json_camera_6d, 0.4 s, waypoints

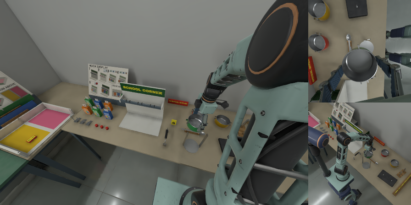R 262 113 623, 0 72 70, -5 69 -72, 105. Base. Camera 740, 0 -73 -69
{"arm": {"position": [0.262, 0.113, 0.623], "rotation": [0.999, 0.038, -0.037, -0.053, 0.694, -0.718], "gripper": 0.105}, "base": [0.000, 0.000, 0.000]}

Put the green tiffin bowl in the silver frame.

{"arm": {"position": [0.270, 0.150, 0.591], "rotation": [0.994, 0.079, -0.081, -0.113, 0.680, -0.724], "gripper": 0.094}, "base": [0.000, 0.000, 0.000]}
